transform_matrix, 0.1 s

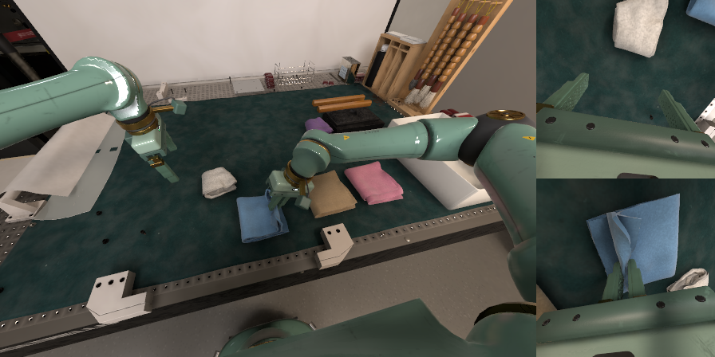R 438 -98 841, -1 40 -92, -3 92 40, 9. L 572 157 950, 10 -9 -99, -99 -10 -9, 107. Base. Camera 175 -18 1289, 63 -15 -76, -22 -97 0
right matrix: -1.000 -0.027 -0.007 0.438 -0.028 0.916 0.400 -0.098 -0.004 0.400 -0.916 0.841; gripper: 0.009
left matrix: 0.094 -0.991 0.097 0.572 -0.991 -0.103 -0.089 0.157 0.098 -0.088 -0.991 0.950; gripper: 0.107
base: 0.000 0.000 0.000

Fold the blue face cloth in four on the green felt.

right matrix: -1.000 -0.024 -0.013 0.438 -0.027 0.911 0.412 -0.100 0.001 0.412 -0.911 0.836; gripper: 0.005
left matrix: 0.094 -0.990 0.100 0.574 -0.991 -0.103 -0.090 0.151 0.099 -0.091 -0.991 0.948
